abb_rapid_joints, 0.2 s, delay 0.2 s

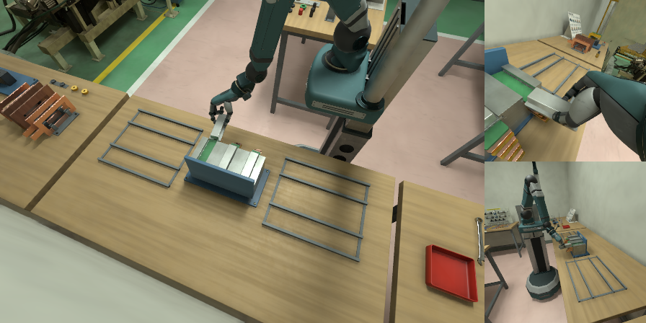R joints -36 34 134 -33 39, 432 313 122, -3 44 -90, 99 11 2, 15, tips 15 25 124, 15 65 125, 7 45 63. Torso joints 743. Base. Camera 138 839 842, 18 -47 -87, -94 -35 -1
MoveAbsJ [-36.2,33.6,134.1,-32.9,38.5], vmax, fine, tool0;
g_MoveTo 15.4;
Set_thumb [15.4,24.6,124.2];
Set_index [15.0,65.3,124.8];
Set_middle [6.8,44.6,63.0];
Set_torso [743.4];
Set_base [0.0,0.0,0.0];

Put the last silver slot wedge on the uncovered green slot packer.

MoveAbsJ [-36.6,34.4,133.9,-34.3,39.2], vmax, fine, tool0;
g_MoveTo 0.4;
Set_thumb [17.2,48.5,117.3];
Set_index [18.7,43.8,117.4];
Set_middle [6.8,44.7,63.0];
